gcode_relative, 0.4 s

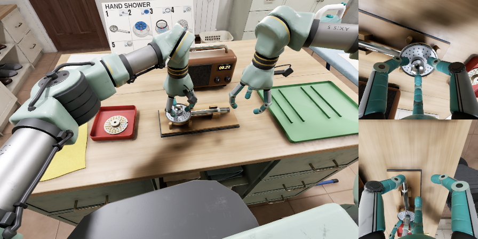R 443 -347 119, 0 0 -100, -81 59 0, 63, tips 0 -39 146, 34 20 146, -34 20 147. L 520 -131 77, 0 0 -100, -67 74 0, 45, tips 0 30 147, 26 -15 146, -26 -15 147. Base. Head -15 50. Camera 101 -23 532, 62 -16 -77, -26 -97 0

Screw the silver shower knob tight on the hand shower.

T1 G91 G1 X0.0 Y0.0 Z0.0 A0.0 B0.0 C0.0 S62.8
T2 G91 G1 X0.0 Y0.0 Z0.0 A0.0 B0.0 C0.0 S33.1
T2 M100 (thumb) 0.0 -7.1 0.0
T2 M100 (index) -3.7 1.3 0.1
T2 M100 (middle) 5.1 3.0 0.1
